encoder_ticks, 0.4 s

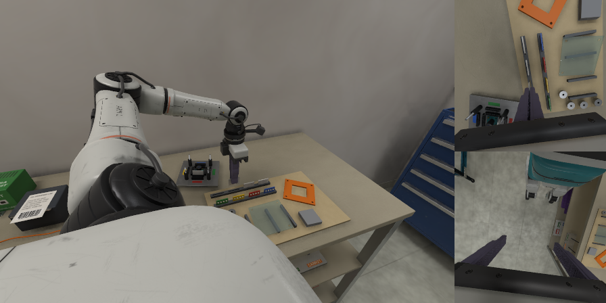R joints 125 30 -89 100 -56 102 -106, 371 -104 1205, 0 0 -100, 0 100 0, 128. L joints 46 102 -63 98 -84 72 -5, 309 582 922, 1 0 -100, -5 -100 0, 2. Torso joints 404. Base. Head 70 33. Camera 101 84 1393, 29 79 -54, 94 -34 0
3475,2392,1036,3190,1412,3210,846,128,2573,3211,1329,3166,1094,2871,1986,2,404,0,0,2048,2844,2423

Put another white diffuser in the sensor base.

3476,2391,1037,3189,1413,3211,845,128,2646,3286,1336,3091,1163,2950,1768,0,403,0,0,2048,2843,2423
